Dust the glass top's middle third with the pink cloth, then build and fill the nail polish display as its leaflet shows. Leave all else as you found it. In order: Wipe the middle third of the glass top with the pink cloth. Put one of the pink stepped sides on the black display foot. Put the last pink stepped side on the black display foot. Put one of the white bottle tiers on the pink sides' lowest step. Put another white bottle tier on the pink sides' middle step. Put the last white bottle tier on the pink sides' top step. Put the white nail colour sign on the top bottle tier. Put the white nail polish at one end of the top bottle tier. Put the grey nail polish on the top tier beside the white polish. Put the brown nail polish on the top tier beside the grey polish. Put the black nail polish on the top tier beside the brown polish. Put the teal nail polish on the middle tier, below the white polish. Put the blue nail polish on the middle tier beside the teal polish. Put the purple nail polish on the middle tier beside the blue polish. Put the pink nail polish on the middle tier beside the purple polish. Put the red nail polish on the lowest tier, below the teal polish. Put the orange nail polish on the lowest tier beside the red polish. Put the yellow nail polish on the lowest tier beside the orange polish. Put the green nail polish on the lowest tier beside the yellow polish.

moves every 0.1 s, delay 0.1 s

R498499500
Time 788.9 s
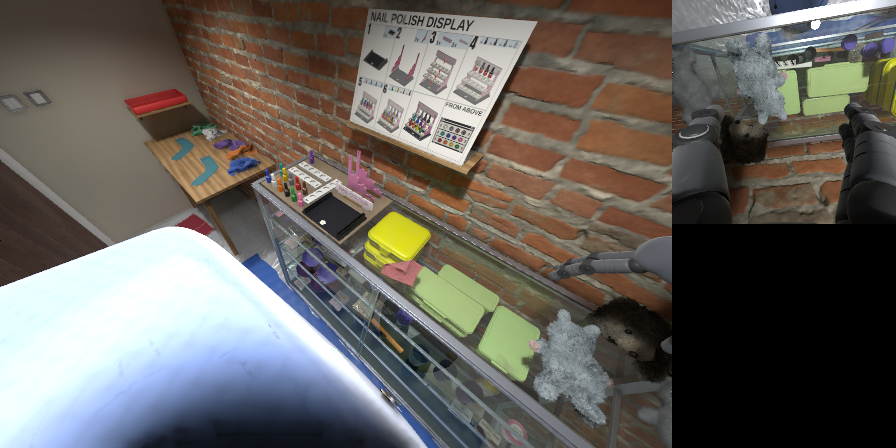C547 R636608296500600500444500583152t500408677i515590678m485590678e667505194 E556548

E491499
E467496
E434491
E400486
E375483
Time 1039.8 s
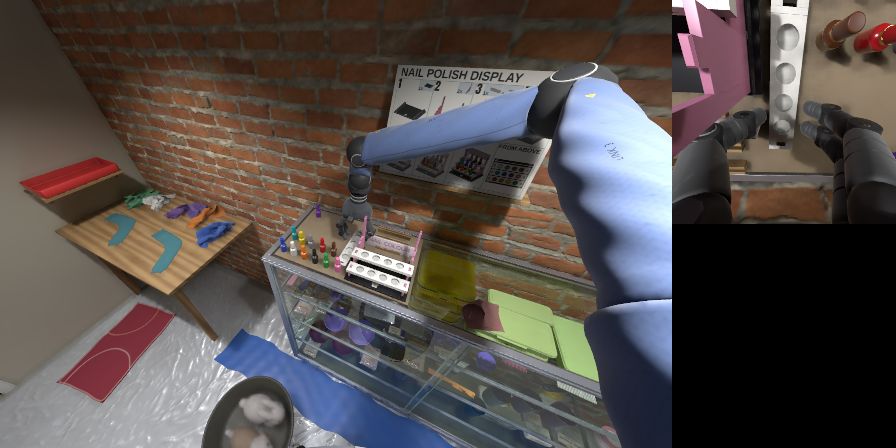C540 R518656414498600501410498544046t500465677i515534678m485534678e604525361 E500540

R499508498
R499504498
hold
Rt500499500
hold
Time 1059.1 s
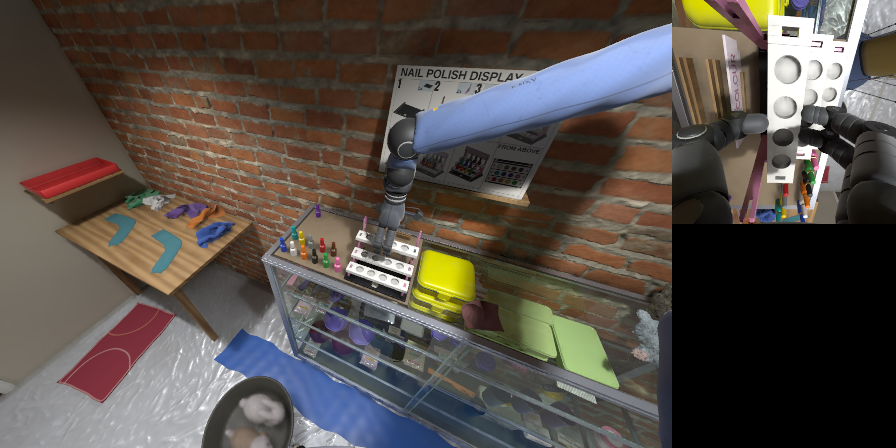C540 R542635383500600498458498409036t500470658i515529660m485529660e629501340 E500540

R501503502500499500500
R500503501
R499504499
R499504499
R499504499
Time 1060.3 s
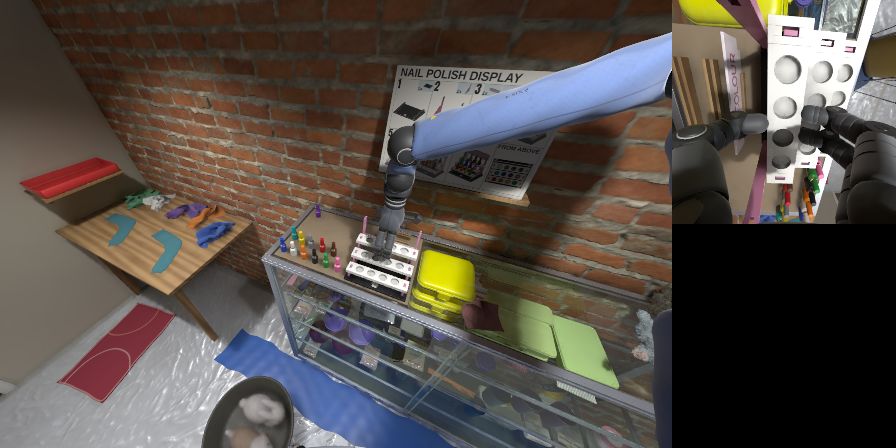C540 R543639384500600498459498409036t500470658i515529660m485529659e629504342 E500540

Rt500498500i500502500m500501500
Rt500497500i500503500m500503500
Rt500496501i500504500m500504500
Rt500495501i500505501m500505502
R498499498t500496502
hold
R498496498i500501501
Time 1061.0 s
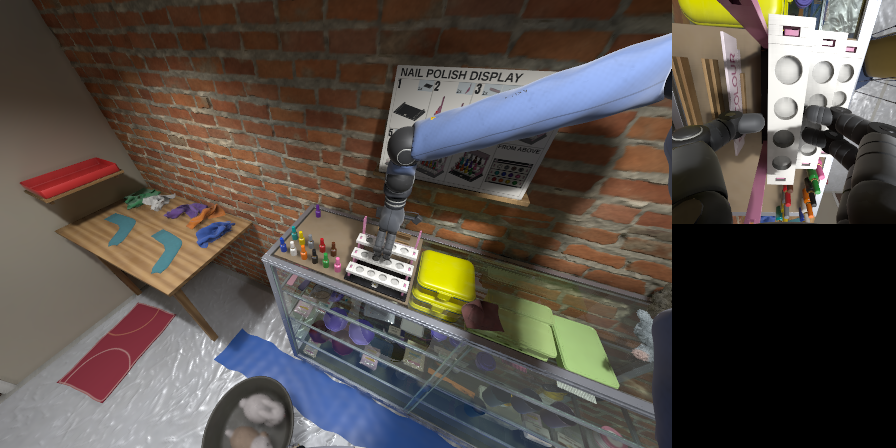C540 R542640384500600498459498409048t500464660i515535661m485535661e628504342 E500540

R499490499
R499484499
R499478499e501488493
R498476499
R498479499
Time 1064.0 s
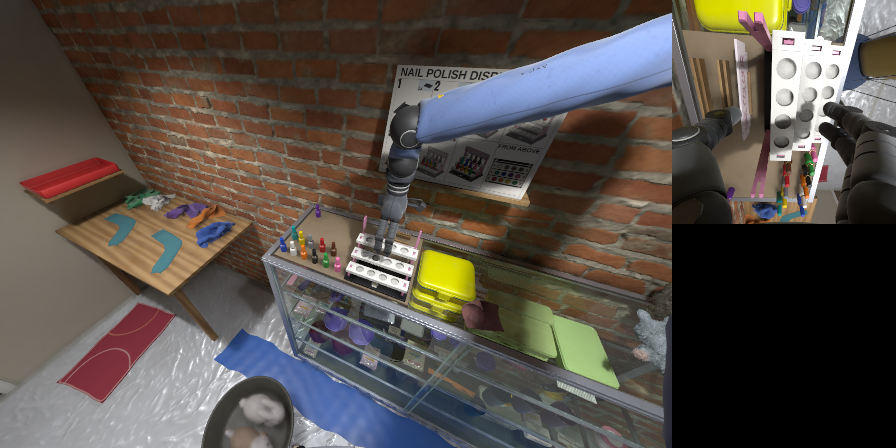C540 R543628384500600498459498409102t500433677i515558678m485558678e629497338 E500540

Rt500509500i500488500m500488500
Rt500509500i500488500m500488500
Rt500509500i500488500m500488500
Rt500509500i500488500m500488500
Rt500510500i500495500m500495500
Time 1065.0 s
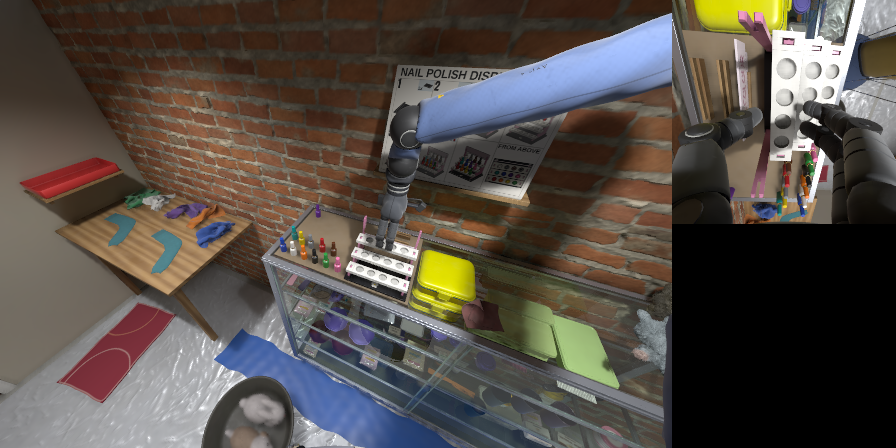C540 R543628384500600498459498409047t500463677i515533678m485533678e629497338 E500540

Rt500502500m500501500
Ri500502500
Rt500501500
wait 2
R502500507
R506501516
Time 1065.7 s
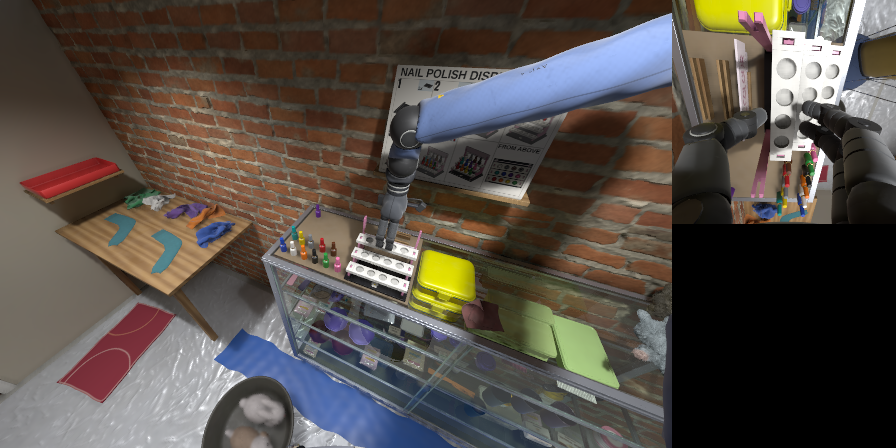C540 R543628385500600498459498409044t500466676i515533678m485533678e629497338 E500540

R511503527
R514505535499500501500
R514509536e503522509
R513513532e503527511
R509519520
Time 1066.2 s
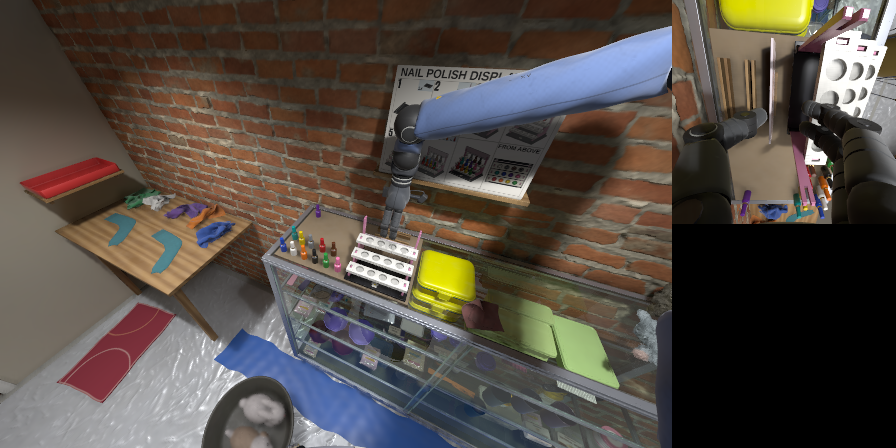C540 R550633402498600496459495409044t500466676i515533678m485533678e630505342 E500540

R504522509
R500522502
R499518500
R499509500
R499503499
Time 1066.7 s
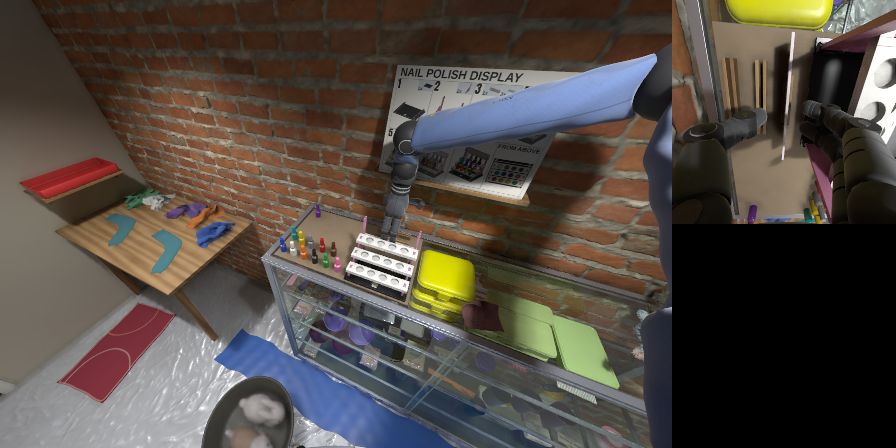C540 R551643405499600496459496409044t500466676i515533678m485533678e629512345 E500540

R499499499
hold
hold
hold
R499498499
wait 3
R497503496499501500500t500508500i500492500m500491500
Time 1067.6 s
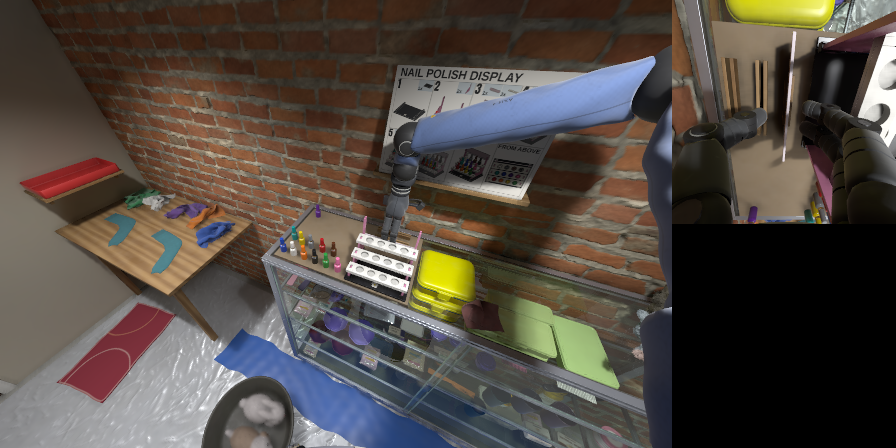C540 R552643405499600497459496409044t500466676i515533678m485533678e629512345 E500540

R496509495499501501500t500512500i500488500m500488500
R497513496t500512500i500488500m500488500
R499512498t500504500i500497500m500497500e498508504
R499511498t500507498i500494498m500494498
R498510498t500503500i500497500m500496500
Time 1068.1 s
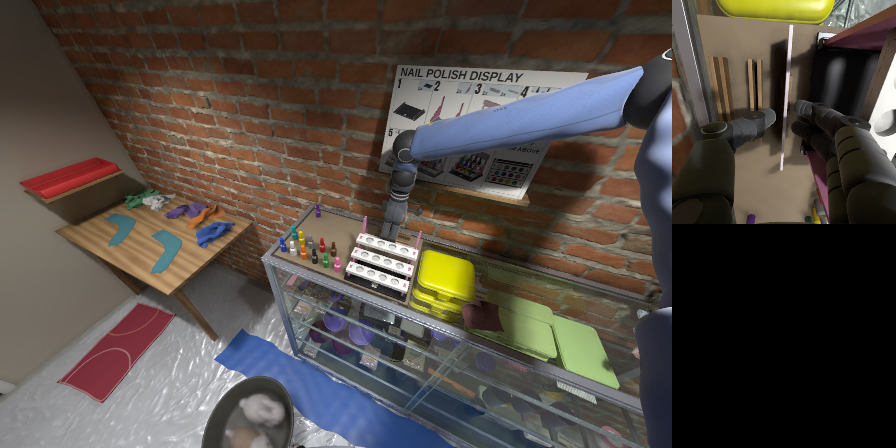C540 R551650404498600496458495409018t500479676i515520677m485520677e629515346 E500540

R499506498t500506498i500495499m500494499
Rt500514494i500489496m500488496
R499498499t500501500i500499500m500499500
Rt500507498i500494498m500494498
Rt500505499i500496499m500495499
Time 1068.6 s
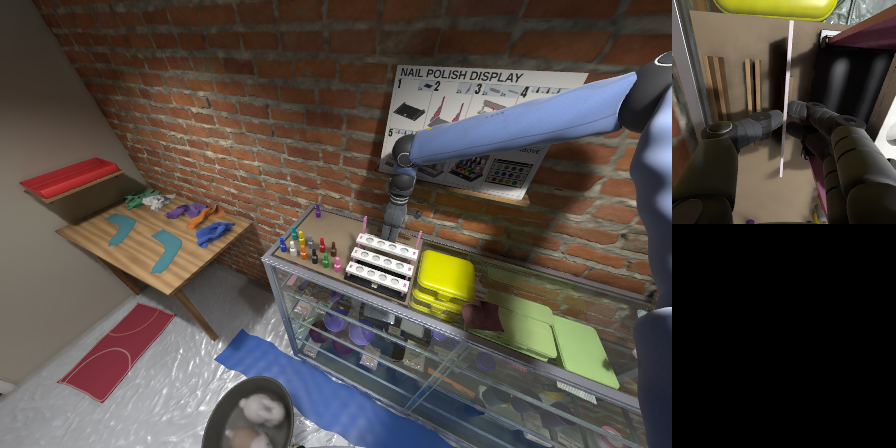C540 R551651404498600496458495409005t500486674i515514676m485513676e629517347 E500540

Rt500506498
hold
Rt500504499i500496500m500495499
R499497499
R499489498t500505498i500496499
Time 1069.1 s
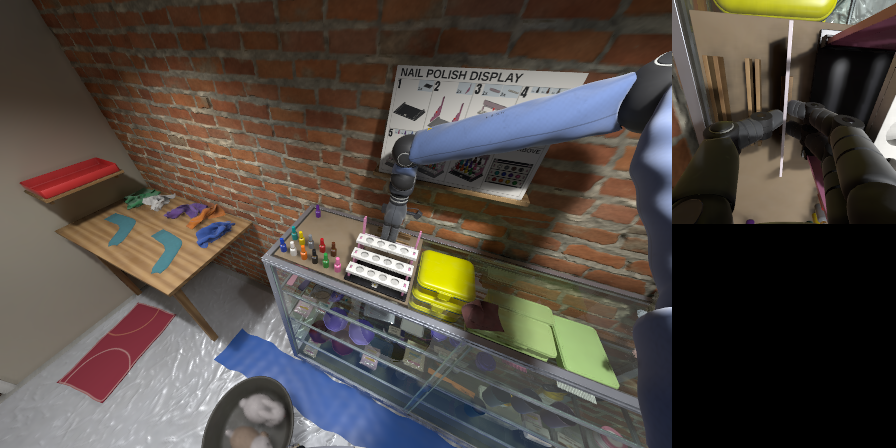C540 R551651404498600496458495409001t500489674i515512676m485511677e629517346 E500540

R498479497t500506498i500495499m500494498
R495467491
R492459484e503477489
R492449482t500507498i500494498m500494498
R493442483
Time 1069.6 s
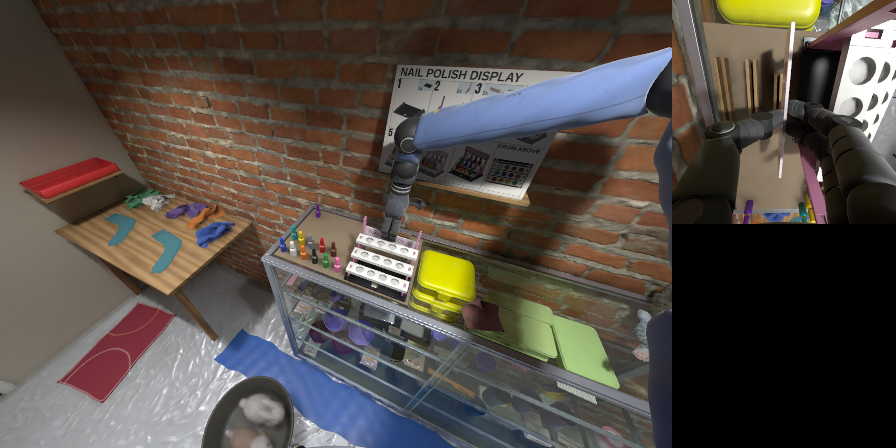C540 R549633399498600496458496409000t500489674i515511677m485511677e631506341 E500540

R495439489e502471484
R496438493t500507497i500493497m500493497e498469485
R496442493e497471486
R494451490e498477488
R493476487e499490494
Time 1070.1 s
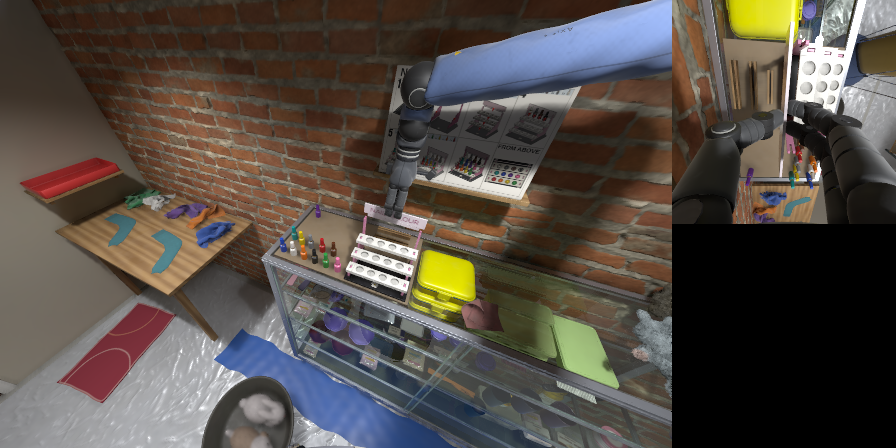C540 R547603394498600496458496409000t500489675i515511677m485511677e632491332 E500540

R493499486
R495506491
hold
hold
hold
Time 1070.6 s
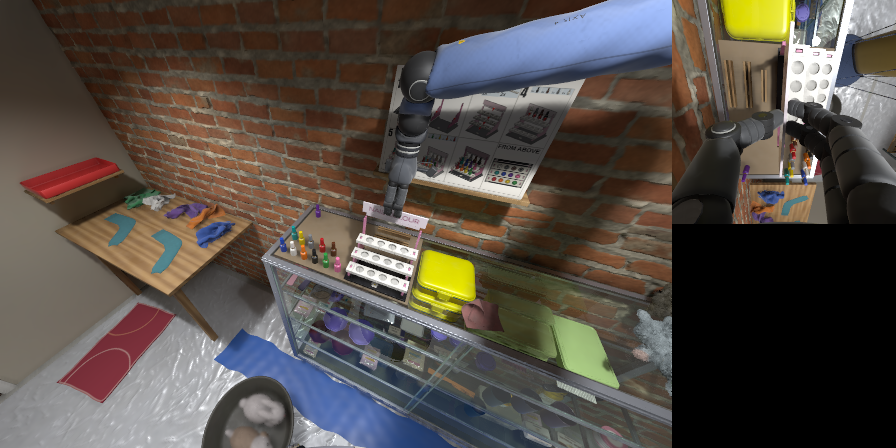C540 R546604391498600496458495409000t500489675i515511677m485511677e632491332 E500540

hold
hold
R499499498499500500500
R499500498
R499501499498500500500
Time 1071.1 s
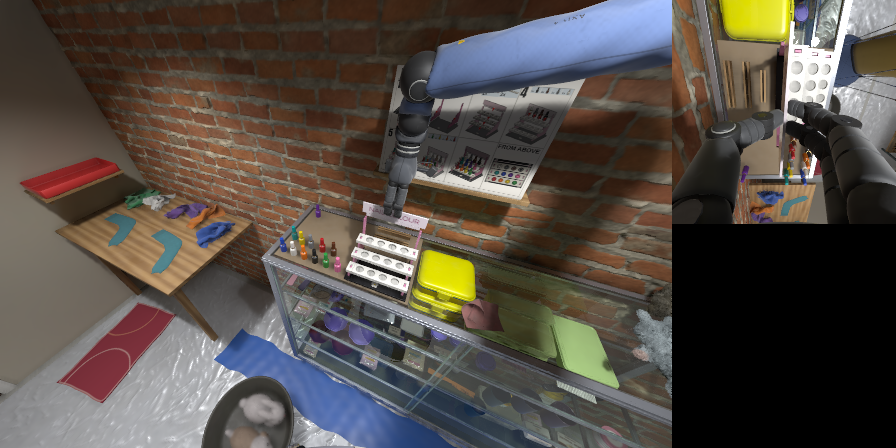C540 R546604391498600495458494409000t500489675i515511677m485511677e632491332 E500540

R499500499498499500500
R499501498
R499503498499500500500
R499504498
R498504498
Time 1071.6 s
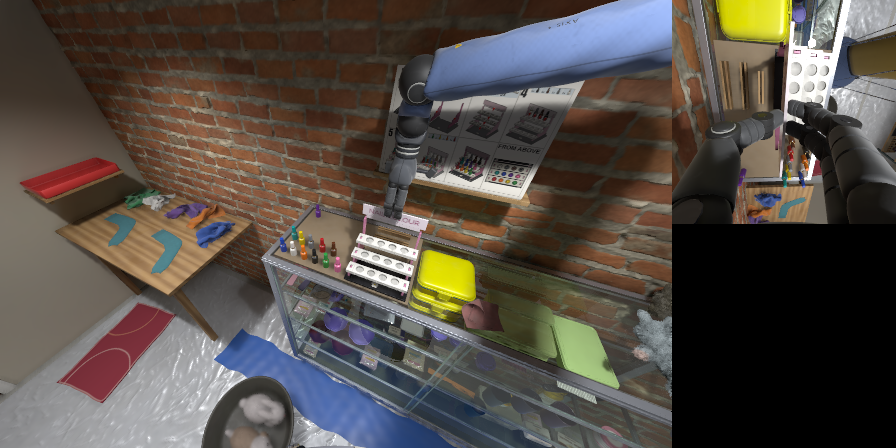C540 R546607391498600492459492409000t500489675i515511677m485511677e632492333 E500540

R498504498
R499504499
R499504499
R499505498
R498504498
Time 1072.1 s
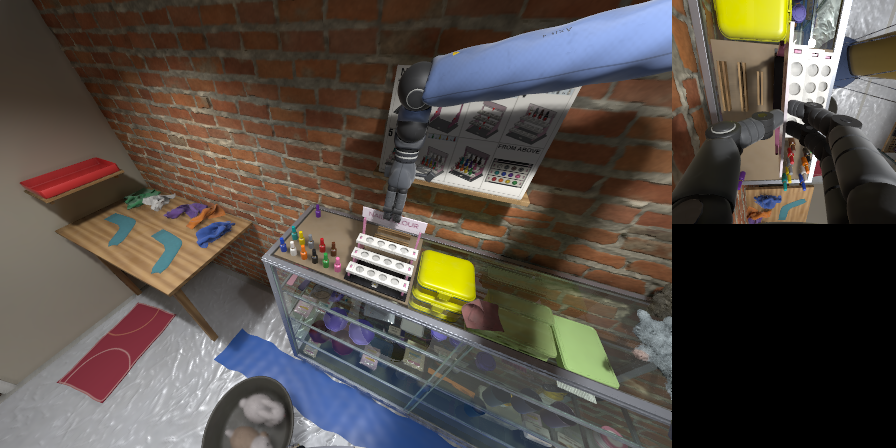C540 R546609390498600492459492409000t500489675i515511677m485511677e632494334 E500540

R498504499
R498504499
R499505498
R499505498
R499504498
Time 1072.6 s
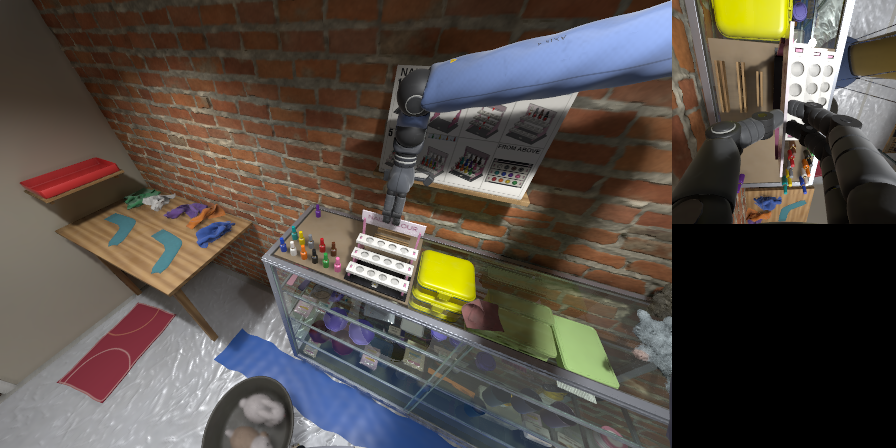C540 R546613391498600492459492409000t500489675i515511677m485511677e632496335 E500540

R499504499
R499504499
R498503498
hold
R499498499
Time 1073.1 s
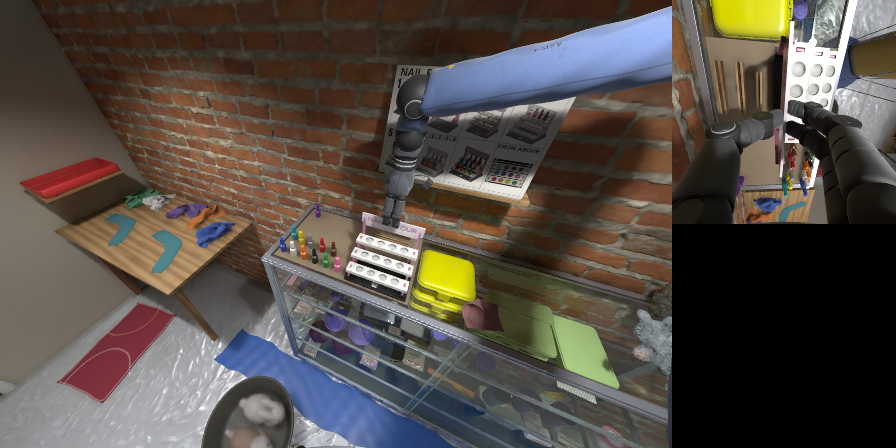C540 R546614391498600492459492409000t500489674i515511677m485511677e632497336 E500540

hold
hold
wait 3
R499499498t500504499i500496499m500496499
Rt500501500i500499500m500499500
Rt500499500i500501500m500501500
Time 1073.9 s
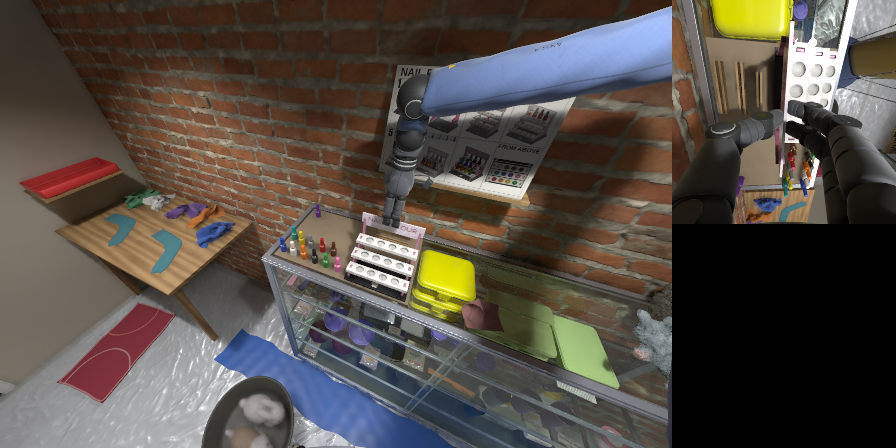C540 R546614391498600492459492409000t500489675i515512677m485512677e632497336 E500540

Rt500497500i500503500m500503500
Rt500496500i500504500m500504500
R498499499
Rt500497500
Rt500497501i500502500m500502500
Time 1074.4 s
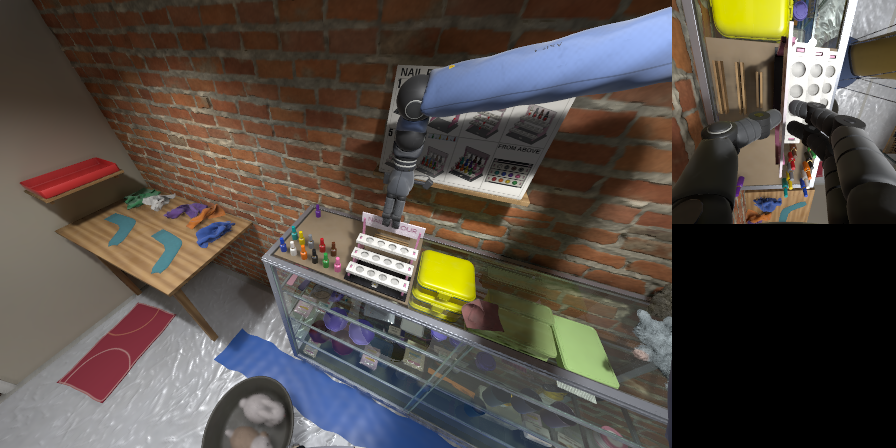C540 R546614391498600492459492409008t500484675i515516677m485516677e632497336 E500540

R499494498t500497501i500502500m500502500
R499485498t500497501
R495474500i500502501m500502501
R486466504500501500500
R473473502500504500500e483488505
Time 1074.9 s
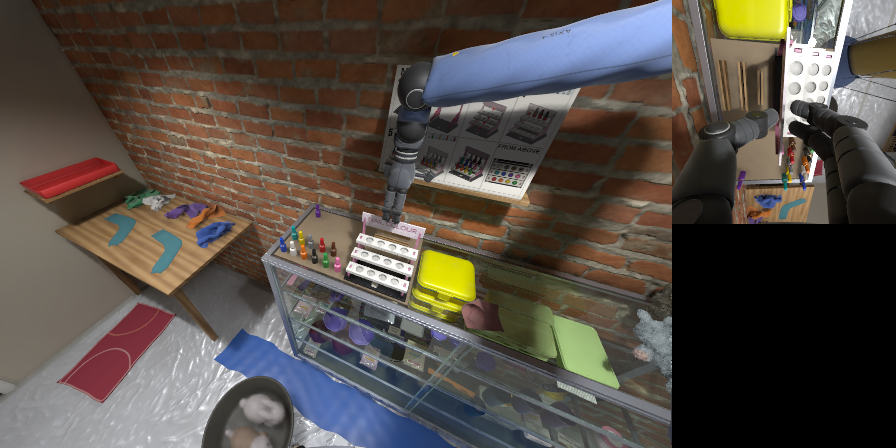C540 R543605392497600492458492409014t500481676i515518678m485518678e630493334 E500540

R458494493500509500500e478497513
R448514486501513499500
R446524483501515499500
R445527485501515500500
R445526492500515501500e466519527
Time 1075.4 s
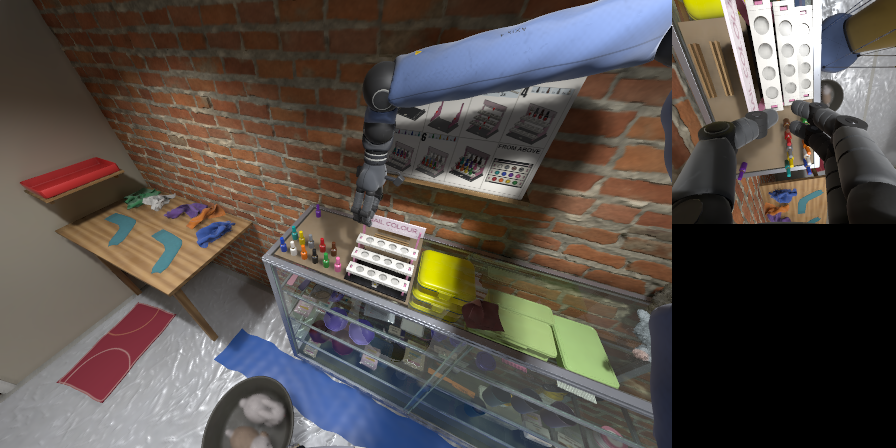C540 R519611386497600494439494421015t500481676i515518678m485518678e616496345 E500540

R443526498500515501500e459519528
R443525505501515500500e457522528
R444525509501515500500e455523526
R444524511501515500500e454524524
R444524512502515501500e453524521
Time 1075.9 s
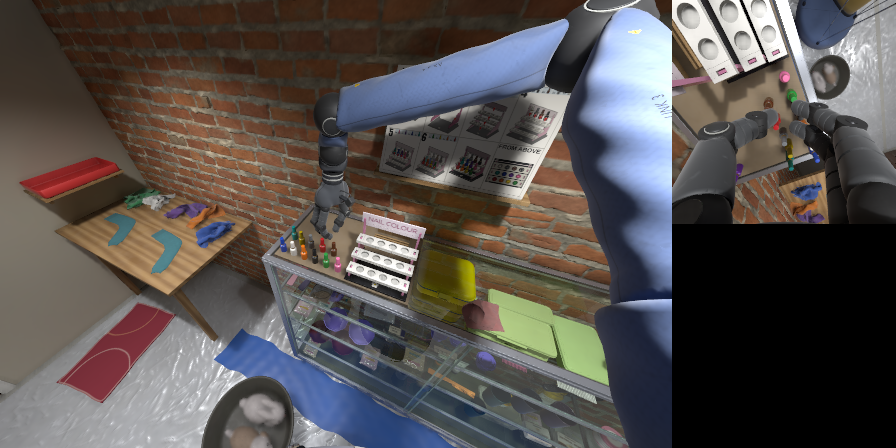C540 R487626390496600495418494443015t500481676i515518678m485518678e591505359 E500540

R444524512502515501500e452525519
R447523512501514500500e453524516
R449522511501514500500e453525514
R459520509502511500500e463523510
R473518505502507501500e476519507
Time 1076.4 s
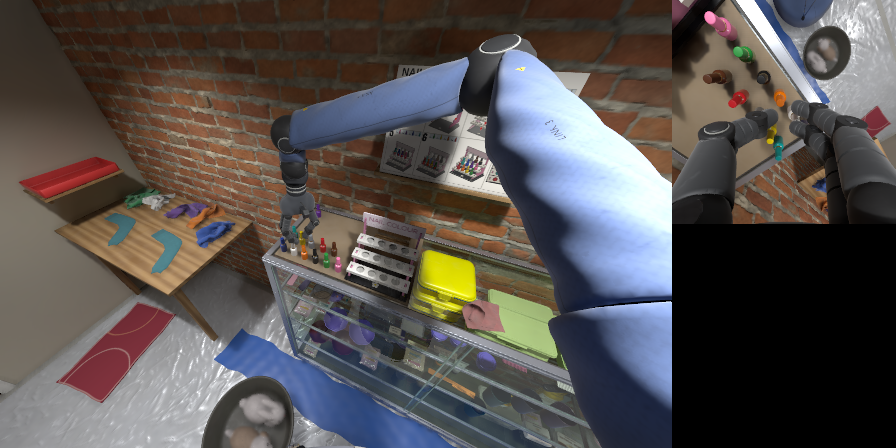C540 R463638396496600497407495463015t500481676i515518678m485518678e566517367 E500540

R486513503501504501500
hold
hold
hold
hold
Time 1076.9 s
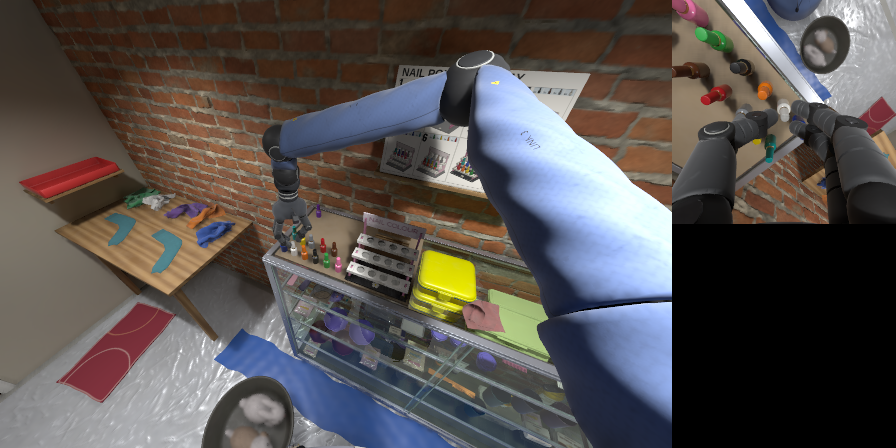C540 R461641396495600497406495465015t500481676i515518678m485518678e563520368 E500540

R498505499501500500500
R497511499
R498514499
R498511500501499500500
R499507499
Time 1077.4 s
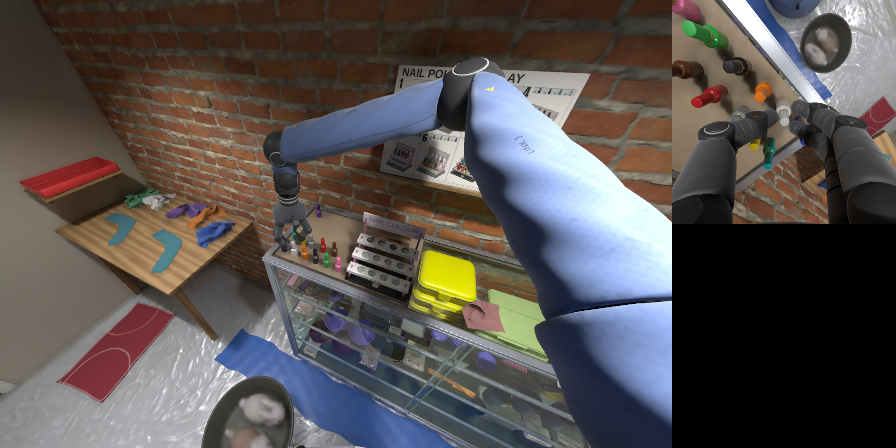C540 R460646397495600498406495465015t500481676i515518678m485518678e562523369 E500540

hold
hold
hold
Rt500504501i500495500m500495500
hold
Rt500504500i500495500m500495500
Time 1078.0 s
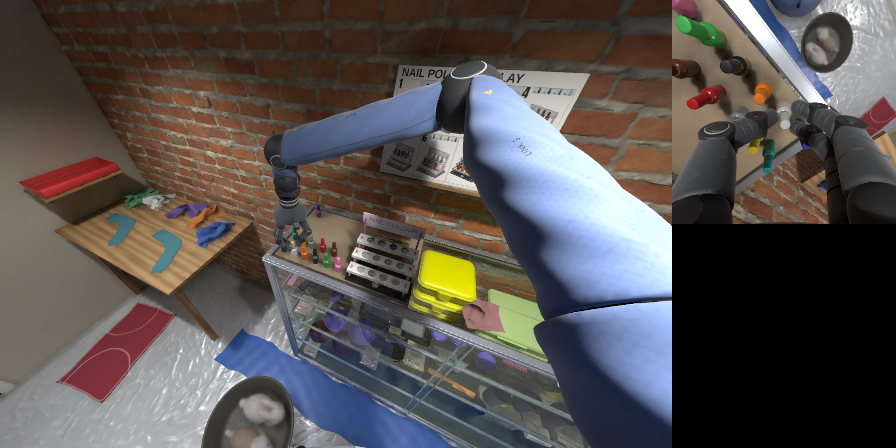C540 R460647397495600499407495465012t500482677i515517678m485517678e562524369 E500540

Ri500498499m500497499
R499492499t500505498i500497499m500496498
R499481499i500497499m500495498
R502465498500501500500t500506498i500496499m500495498
R508452496500503500500m500494498e511472492
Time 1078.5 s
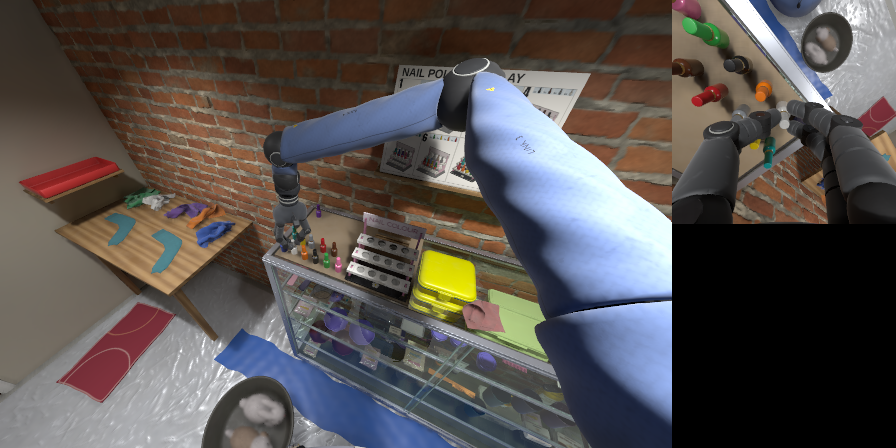C540 R461640396495600499406495465004t500486676i515511677m485514678e564520367 E500540

R521448495500506500500e523468489
R536453494500511500500
R550466492499515500500e547475485
R559479491499517499500t500504499e551474482
R563487491499518499500t500503499e555485482
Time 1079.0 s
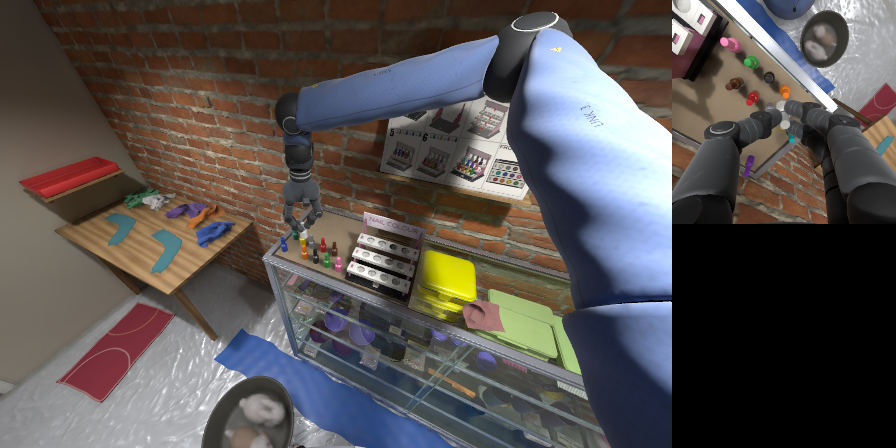C540 R481620394495600501401495485003t500486676i515509677m485515678e585503360 E500540

R562491490499518500500m500495499e558497482
R562493490499518500500i500501500e559502481
R563492490499518499500t500502499e559502478
R561491490500517499500m500495498e555502476
R557492490500517499500i500501500m500496498e549500475
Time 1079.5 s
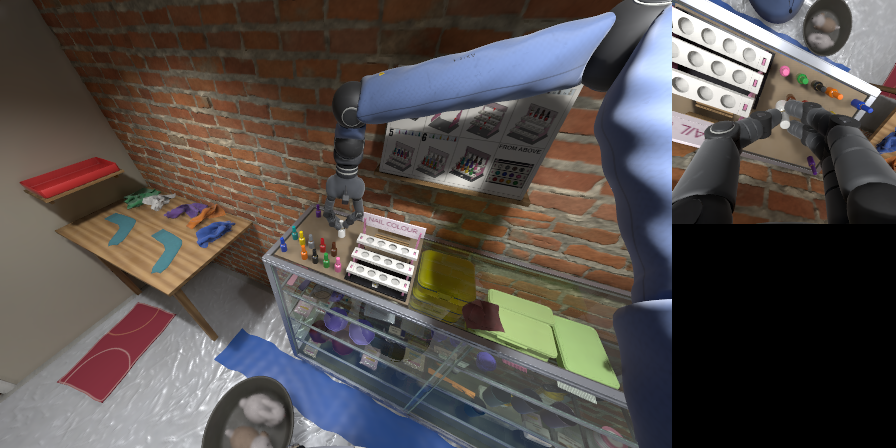C540 R511616390494600502401494515004t500486677i515510677m485515679e616502348 E500540

R546496492499514499500t500502499e535490476
R529504496499508499500m500496498e518491485
R513507499500504499500t500504498m500495498e508498494
R503504500t500505498i500499500m500494498
Ri500498500
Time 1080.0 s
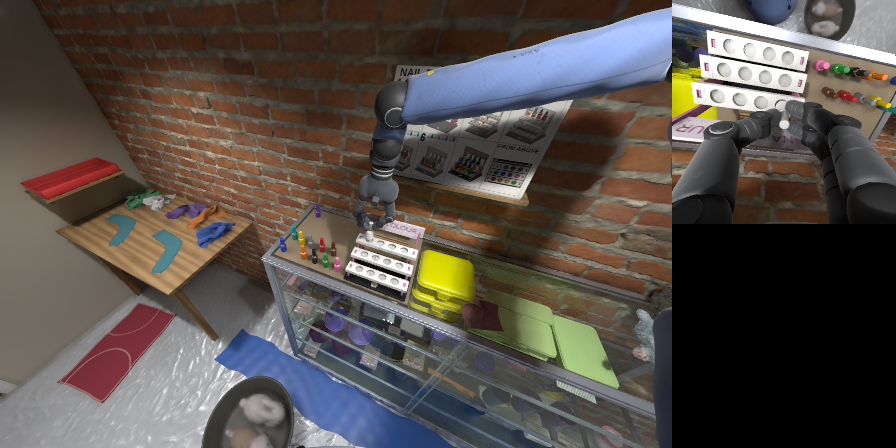C540 R528617388495600503405494532004t500485676i515511677m485514678e626499342 E500540

hold
hold
hold
hold
hold
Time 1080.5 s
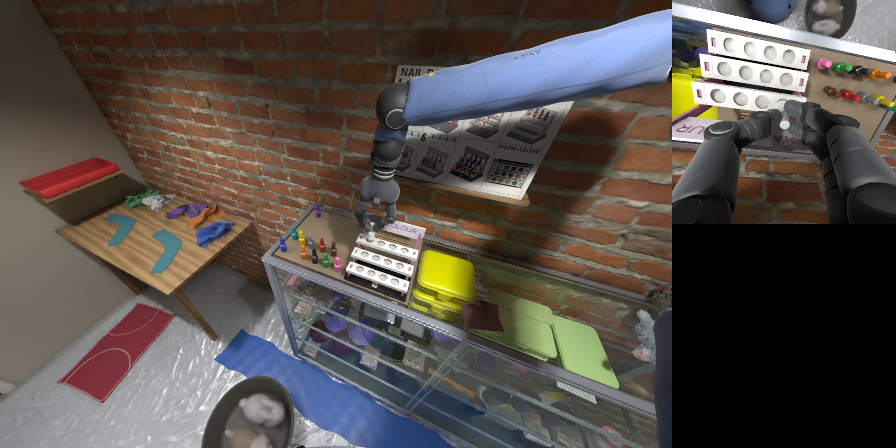C540 R529617388495600503405495532003t500486676i515509677m485514678e626499341 E500540

Rt500503499i500501500
R499499498
R499499498
hold
hold
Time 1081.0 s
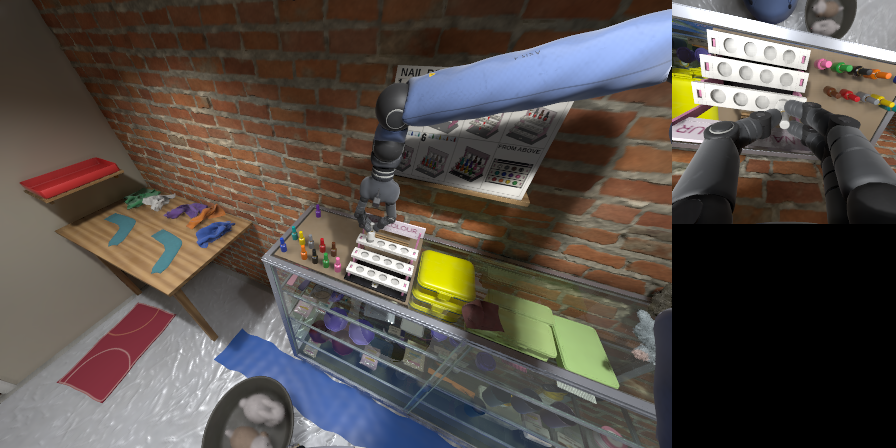C540 R529617388495600503405495532004t500486676i515510677m485514678e626499341 E500540

R498500499
R498502500
R498504500
R498504500
R498504499
R499503499500500500500
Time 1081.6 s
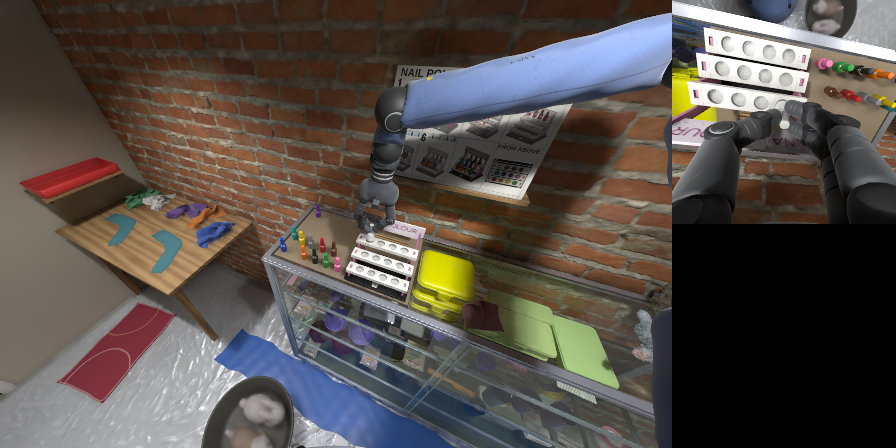C540 R529619388495600503405495532004t500486676i515510677m485514678e626501342 E500540

R499504498
R499504498
R498505498
R498504499
hold
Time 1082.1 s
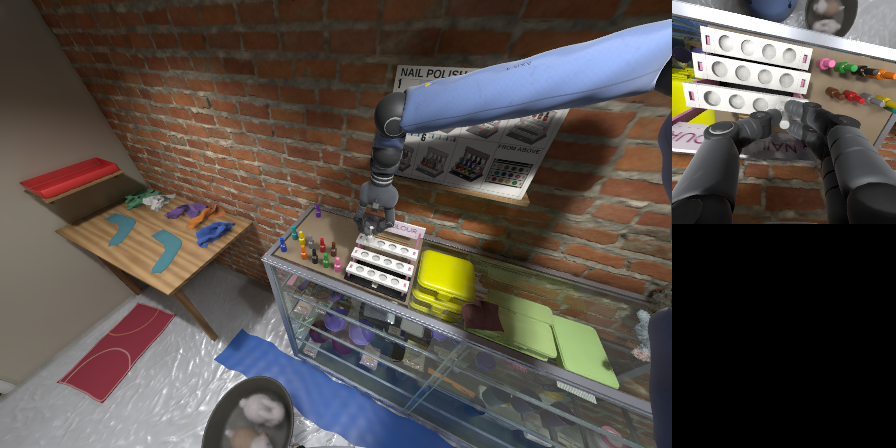C540 R529622388495600502405495532003t500486676i515510677m485514678e626503343 E500540

R499498499
hold
hold
hold
hold
hold
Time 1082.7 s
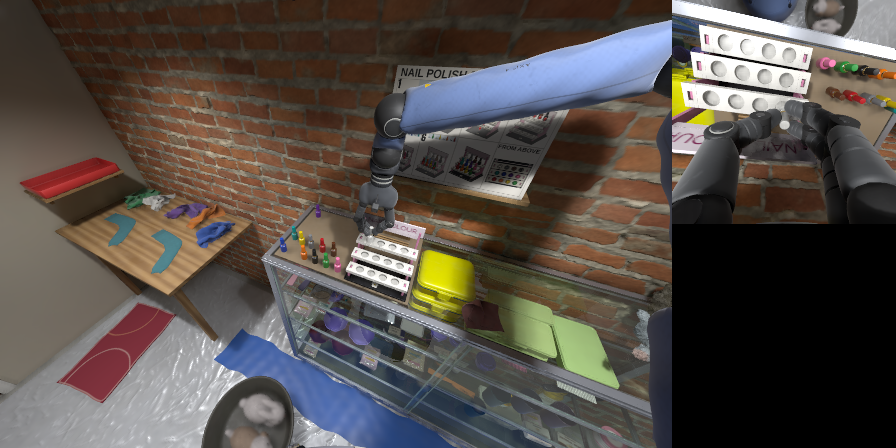C540 R529622388495600502405495532004t500485676i515510677m485514678e626503343 E500540

Rt500502499m500497499
Rt500501500m500499500
Rt500498500i500502500m500502500
Rt500497500i500503500m500503500
Rt500496500i500505500m500504500
hold
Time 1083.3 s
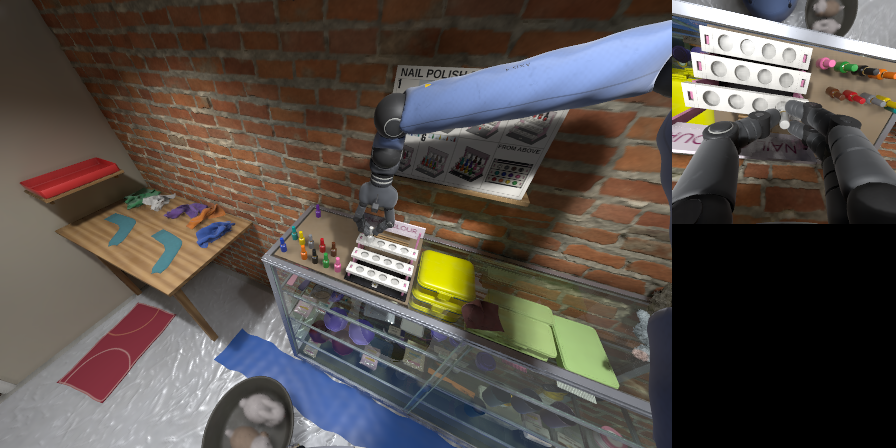C540 R529622388495600502405495532008t500483677i515511677m485517678e626503343 E500540

Rt500498500i500505501m500502500
Ri500504501
R498493498t500499500
R498483498i500502501
R496473500
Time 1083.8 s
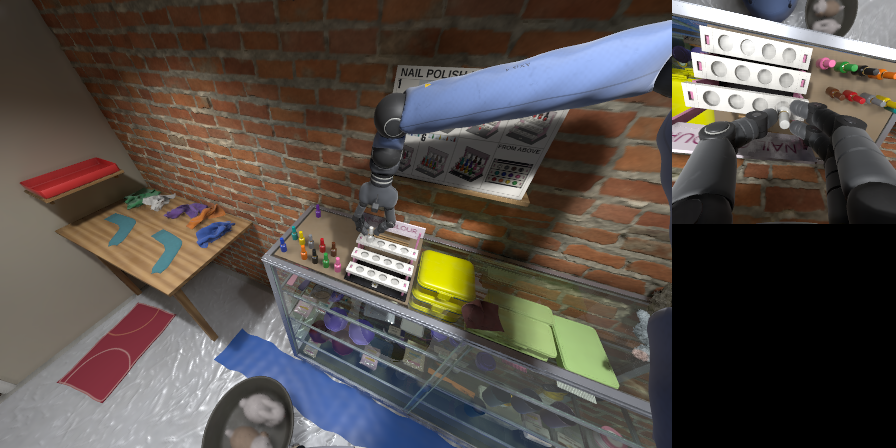C540 R529619388495600503405495532015t500480677i515517678m485519679e626501342 E500540

R492465503
R479471507499495500500e482484503
R461489513499486500500e464491516
R449510517500479499500e452501526
R446522518500476499500e450509528
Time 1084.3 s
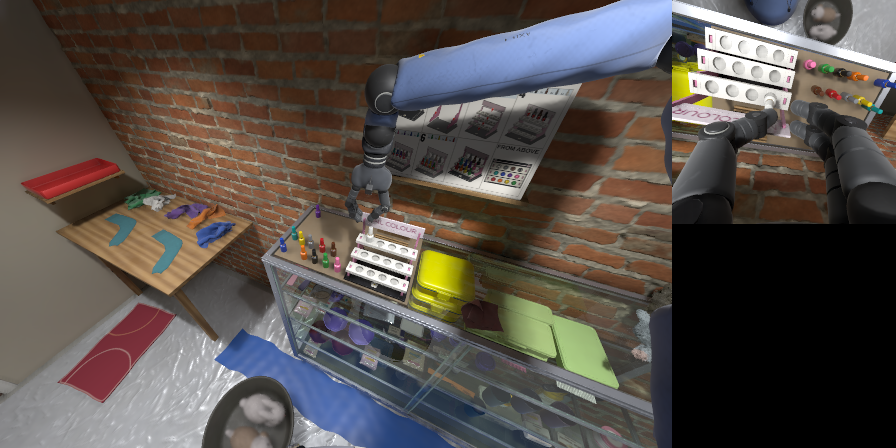C540 R517610393495600501402495519016t500480677i515518678m485519679e612496348 E500540

R448527517500475500500e451513527
R449528516500475501500e451515525
R450528515501475501500e449515522
R449528515501475501500e446516520
R452529514501476501500
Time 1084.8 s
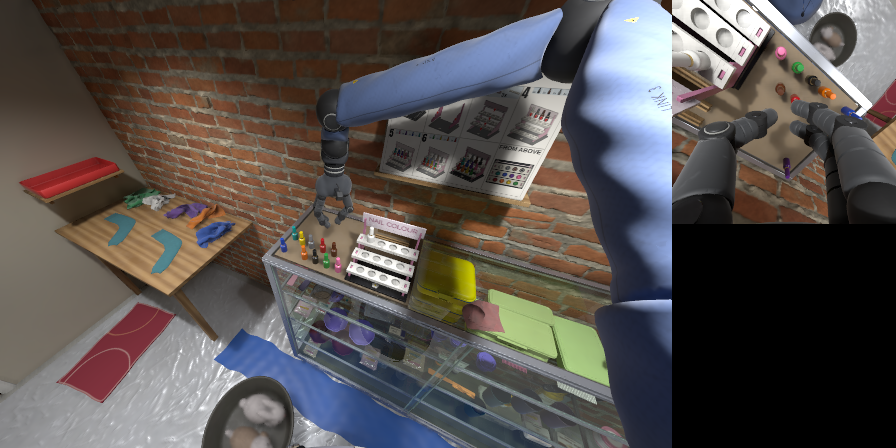C540 R491625402496600498404495474016t500480677i515518678m485519679e584502359 E500540

R458531512501480501500
R470531509501486500500
R485526504501493500500
R496517500
R501507498
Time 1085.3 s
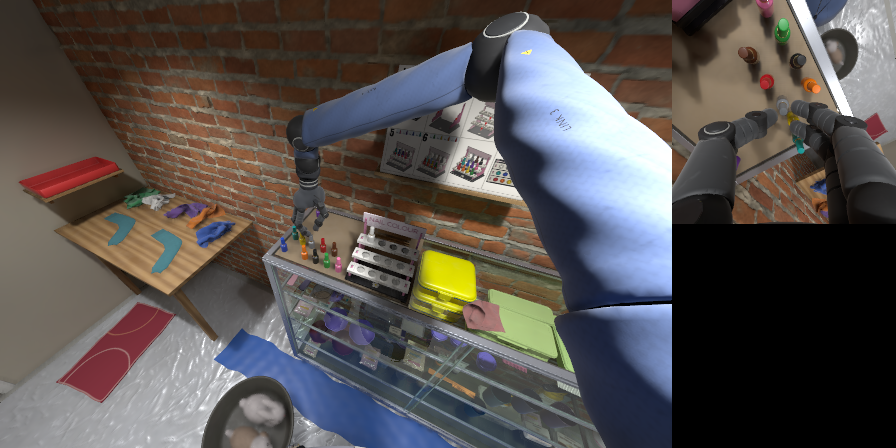C540 R476641407496600496414495450016t500480677i515518678m485519679e570510364 E500540

R501501498501500501500
hold
R498499499
hold
hold
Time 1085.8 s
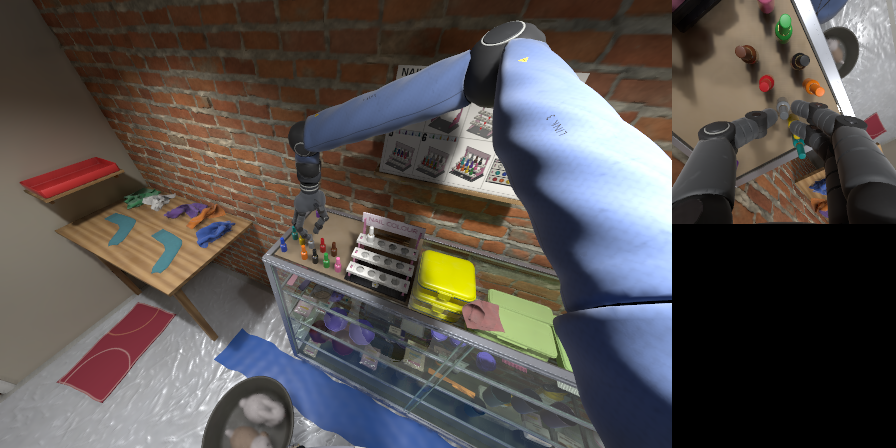C540 R476641407495600497414495450016t500480677i515518678m485519679e570511365 E500540

R498499500
hold
R499499499
hold
hold
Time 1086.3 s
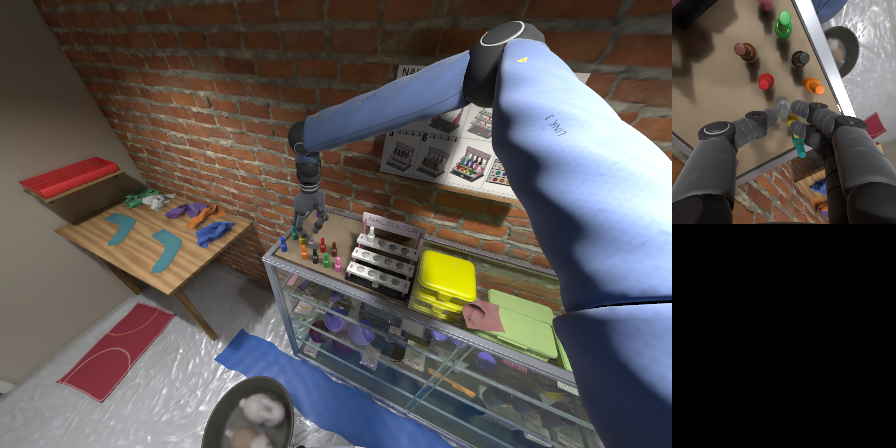C540 R476641407495600497414495450016t500480677i515518678m485519679e570511365 E500540

R500505497e497502501
R501511496e498506502
R501514497
R499512498
R499507498
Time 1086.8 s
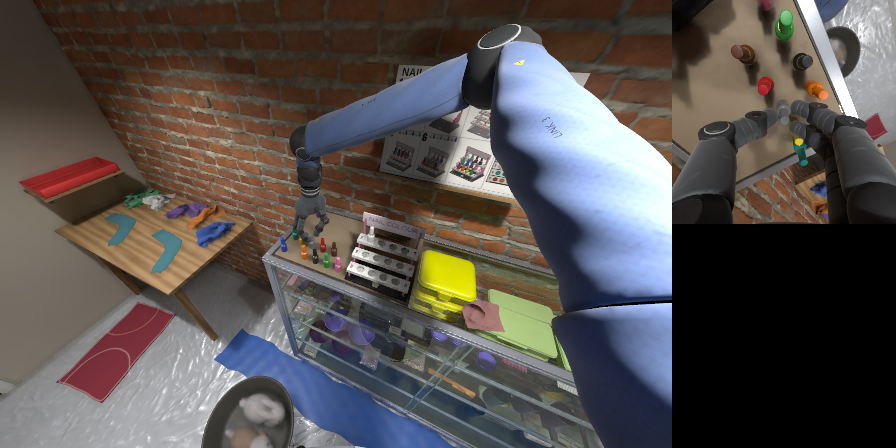C540 R477646406496600497414495450016t500480677i515518678m485519679e570513366 E500540

hold
R499498499
hold
hold
hold
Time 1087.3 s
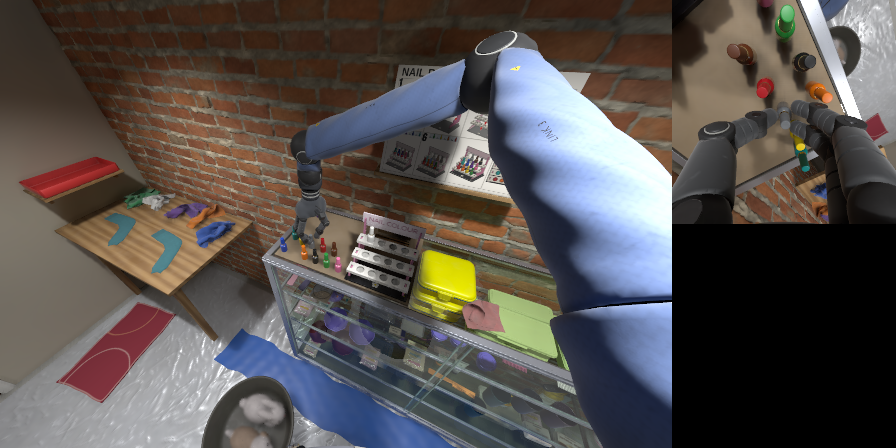C540 R477647406495600497414495450016t500480677i515518678m485519679e570514366 E500540

Rt500505500i500495500m500494500
hold
Rt500505500i500494500m500494500
Rt500505500i500494500m500493500
Rt500500499i500494500m500499499
Rt500501500i500498500m500497499
